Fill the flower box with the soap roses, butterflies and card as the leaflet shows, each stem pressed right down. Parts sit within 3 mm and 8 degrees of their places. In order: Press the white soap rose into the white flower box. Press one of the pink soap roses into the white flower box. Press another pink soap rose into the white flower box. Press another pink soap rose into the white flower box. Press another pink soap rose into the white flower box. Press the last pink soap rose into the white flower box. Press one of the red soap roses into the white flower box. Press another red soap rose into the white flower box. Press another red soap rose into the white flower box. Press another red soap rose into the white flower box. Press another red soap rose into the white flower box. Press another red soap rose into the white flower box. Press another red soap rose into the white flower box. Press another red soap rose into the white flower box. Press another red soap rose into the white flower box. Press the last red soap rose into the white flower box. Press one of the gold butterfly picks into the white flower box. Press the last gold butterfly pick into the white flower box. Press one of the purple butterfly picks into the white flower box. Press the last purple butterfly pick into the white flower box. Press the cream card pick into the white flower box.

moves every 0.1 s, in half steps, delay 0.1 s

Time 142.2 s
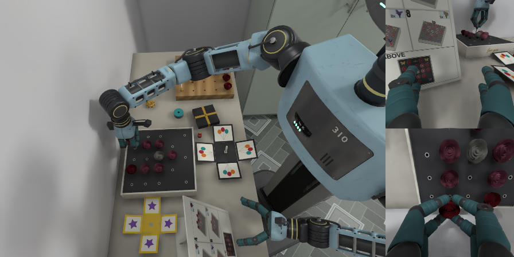C558 R438697358501600500505500400002t519493628i519511630m481506628r481488630e500644402 L536711289405526519520500598112t519566631i519434631m481434631r481566631e649656256

hold
hold
hold
R504498501
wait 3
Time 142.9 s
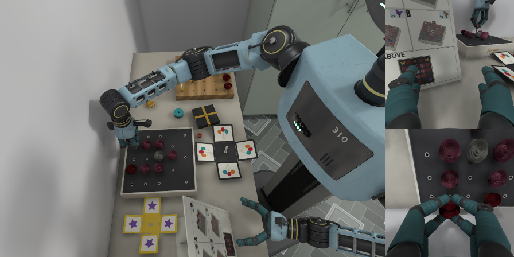C558 R438697358500600500505500400002t519493628i519511630m481506628r481488630e501644403 L536711289405526519520500598112t519566631i519434631m481434631r481566631e649656256

R503500500
R503504500
R503506500
R503508500
R503506500
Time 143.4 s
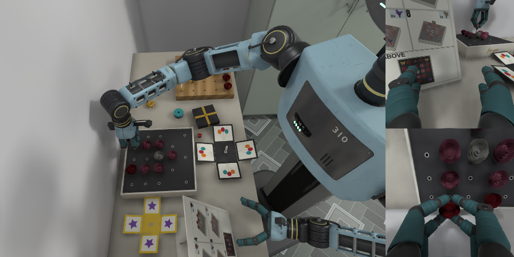C558 R438697358500600500505500400002t519493628i519511630m481506628r481488630e501645403 L536711289405526519520500598112t519566631i519434631m481434631r481566631e649656256

R503506500
R501506498
R501508498
R503508500
